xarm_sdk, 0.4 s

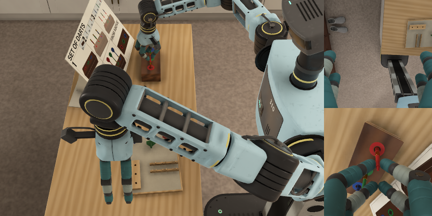R 458 -500 116, 4 -8 -100, 90 44 0, 4, tips 18 -10 132, 19 10 132, -19 8 130, -19 -8 130. L 502 268 525, 0 0 -100, 0 -100 0, 112, tips 19 66 131, 19 -66 131, -19 -66 131, -19 66 131. Base. Camera 423 666 1194, -1 -63 -78, -100 3 -1
right.set_servo_cartesian([457.5, -499.9, 115.5, -180.0, 5.0, 116.1])
right.set_gripper_position(33)
right.move_thumb(18.1, -10.2, 131.6)
right.move_index(18.6, 10.3, 132.2)
right.move_middle(-18.6, 7.8, 130.2)
right.move_ring(-18.6, -7.9, 130.3)
left.set_servo_cartesian([501.5, 267.6, 525.4, -180.0, 0.1, 0.0])
left.set_gripper_position(850)
left.move_thumb(18.6, 66.1, 131.0)
left.move_index(18.6, -66.1, 131.0)
left.move_middle(-18.6, -66.1, 131.0)
left.move_ring(-18.6, 66.1, 131.0)
base.move(0.0, 0.0, 0.0)

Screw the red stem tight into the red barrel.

right.set_servo_cartesian([457.3, -500.7, 114.4, -180.0, 5.1, 116.3])
right.set_gripper_position(102)
right.move_thumb(18.1, -14.4, 130.7)
right.move_index(18.6, 15.6, 131.2)
right.move_middle(-18.6, 12.1, 130.2)
right.move_ring(-18.6, -12.3, 130.2)
left.set_servo_cartesian([501.9, 267.2, 525.5, -180.0, 0.1, 0.0])
base.move(-0.1, 0.0, 0.0)
